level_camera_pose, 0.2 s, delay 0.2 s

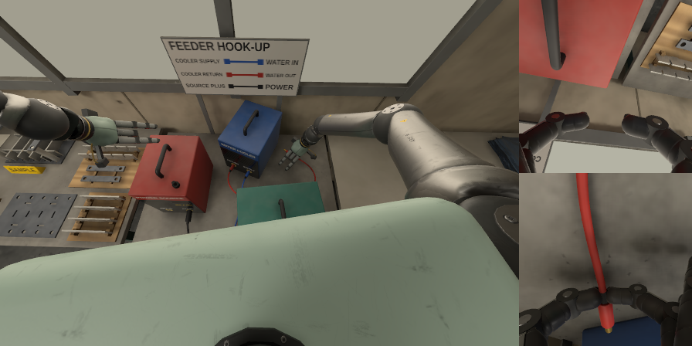R 179 828 517, -28 95 11, -56 -7 -83, 2, tips 0 -12 128, 23 89 140, 0 8 129, -23 87 142. L -439 457 353, -7 87 49, -99 0 -15, 30, tips 0 25 129, 23 -103 129, 0 -23 130, -23 -102 129. Base. Camera 845, 0 90 44, 100 0 0
R545707379472595511444493417002t500500500i500500500m500500500r500500500 L390614338493587549401500485030t500500500i500500500m500500500r500500500 B500500500

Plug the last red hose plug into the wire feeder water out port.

R545701379472595511444493417000t500508496i500497502m500486492r500501499
